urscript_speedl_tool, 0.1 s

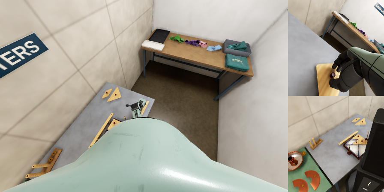R -36 941 463, 0 100 0, 37 0 93, 32, tips 19 30 148, 31 82 150, 8 81 149, -13 48 79. Base. Camera 1808, 0 84 54, 100 0 0

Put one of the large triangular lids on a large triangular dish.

speedl(in_tool([-0.001, -0.005, 0.057, 0.00, 0.00, 0.00]), a=5)
rq_move(184)
set_thumb([0.000, 0.000, 0.000])
set_index([0.000, 0.000, 0.000])
set_middle([0.000, 0.000, 0.000])
set_ring([0.000, 0.000, 0.000])
set_base([0.000, 0.000, 0.00])
